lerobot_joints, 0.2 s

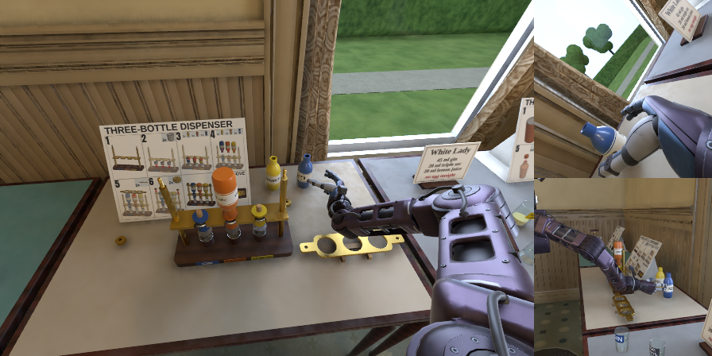R joints 64 63 -114 85 -36 -56 -123, 573 -406 99, 95 29 -8, 27 -94 -20, 76, tips 13 -5 105, 20 84 105, 5 84 105, -8 34 55, -18 33 50. Torso joints 650. Base. Head -23 43. Camera 127 -35 616, 67 -28 -68, -39 -92 0
{"j1.pos": 63.8, "j2.pos": 62.7, "j3.pos": -113.5, "j4.pos": 85.0, "j5.pos": -35.8, "j6.pos": -55.9, "j7.pos": -122.8, "grip.pos": 94, "thumb_x.pos": 13.0, "thumb_y.pos": -4.8, "thumb_z.pos": 104.7, "index_x.pos": 20.0, "index_y.pos": 83.7, "index_z.pos": 105.4, "middle_x.pos": 5.0, "middle_y.pos": 83.5, "middle_z.pos": 105.3, "ring_x.pos": -8.0, "ring_y.pos": 33.6, "ring_z.pos": 55.4, "little_x.pos": -17.7, "little_y.pos": 32.8, "little_z.pos": 50.2, "t1.pos": 649.9, "forward.pos": 0.0, "left.pos": 0.0, "turn_left.pos": 0.0, "pan.pos": -22.8, "tilt.pos": 43.1}

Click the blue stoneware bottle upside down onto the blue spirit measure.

{"j1.pos": 64.6, "j2.pos": 58.5, "j3.pos": -115.3, "j4.pos": 77.2, "j5.pos": -34.5, "j6.pos": -54.8, "j7.pos": -131.8, "grip.pos": 94, "thumb_x.pos": 13.0, "thumb_y.pos": -5.0, "thumb_z.pos": 104.6, "index_x.pos": 20.2, "index_y.pos": 83.3, "index_z.pos": 105.7, "middle_x.pos": 5.2, "middle_y.pos": 83.0, "middle_z.pos": 105.6, "ring_x.pos": -8.0, "ring_y.pos": 33.6, "ring_z.pos": 55.5, "little_x.pos": -17.5, "little_y.pos": 32.8, "little_z.pos": 50.3, "t1.pos": 649.8, "forward.pos": 0.0, "left.pos": 0.1, "turn_left.pos": 0.0, "pan.pos": -22.8, "tilt.pos": 43.1}
